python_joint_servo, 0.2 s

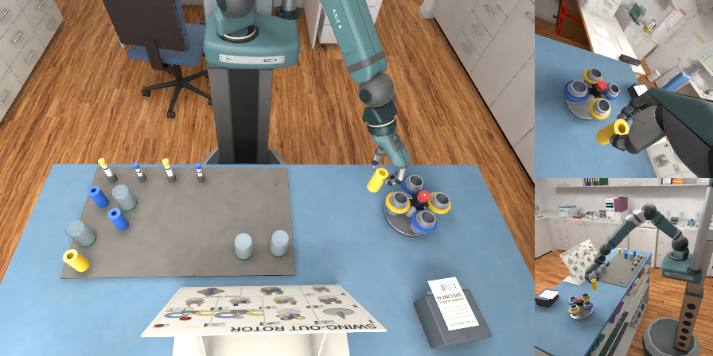R joints -37 41 92 13 -2, 558 397 186, -3 -5 -100, 78 62 -5, 27, tips 14 26 124, 21 67 125, 5 69 125. Torso joints 748. Base. Camera 1039 51 862, -56 5 -83, 2 100 4
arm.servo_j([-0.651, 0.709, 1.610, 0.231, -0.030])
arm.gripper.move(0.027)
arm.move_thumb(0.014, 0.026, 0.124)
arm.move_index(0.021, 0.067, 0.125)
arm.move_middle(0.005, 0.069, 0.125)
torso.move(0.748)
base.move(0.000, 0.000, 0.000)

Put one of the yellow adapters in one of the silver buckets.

arm.servo_j([-0.692, 0.805, 1.415, 0.318, -0.032])
arm.gripper.move(0.012)
arm.move_thumb(0.016, 0.039, 0.121)
arm.move_index(0.020, 0.059, 0.123)
arm.move_middle(0.004, 0.065, 0.123)
